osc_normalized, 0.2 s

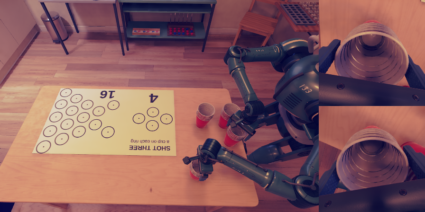R 319 120 135, 0 0 -100, 65 -76 0, 102. L 532 308 132, 0 0 -100, 1 -100 0, 102. Base. Camera 721 574 975, 1 -58 -81, -100 -3 1

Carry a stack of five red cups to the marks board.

[0.003, 0.000, -0.038, 0.000, 0.000, 0.000, -0.85, 0.000, -0.003, -0.028, 0.000, 0.000, 0.000, -0.86, 0.000, 0.000, 0.000]
